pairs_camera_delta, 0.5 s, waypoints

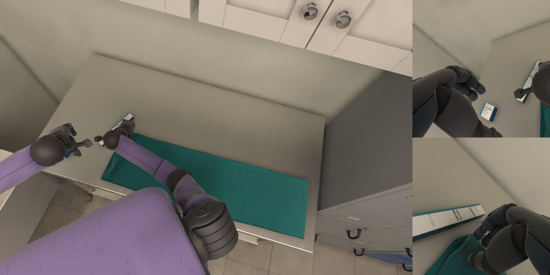R -345 -19 1088, -7 37 93, 19 -91 38, 20, tips 17 24 106, 26 60 107, 7 60 107. L -427 20 794, -7 42 91, 49 81 -34, 61, tips 17 -2 106, 26 -79 107, 7 -79 107. Camera 1034, 7 -42 -91

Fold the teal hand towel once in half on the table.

R: position x=+5 y=-11 z=+5 rotation rx=+0.2 ry=+0.5 rz=+1.7 grip=+34 thumb thumb_x=+0 thumb_y=-19 thumb_z=-1 index index_x=+0 index_y=+15 index_z=+0 middle middle_x=+0 middle_y=+15 middle_z=+0 | L: position x=+0 y=+0 z=+0 rotation rx=+0.1 ry=+0.0 rz=+0.0 grip=-14 thumb thumb_x=+0 thumb_y=-10 thumb_z=+0 index index_x=+0 index_y=+9 index_z=+0 middle middle_x=+0 middle_y=+6 middle_z=+0
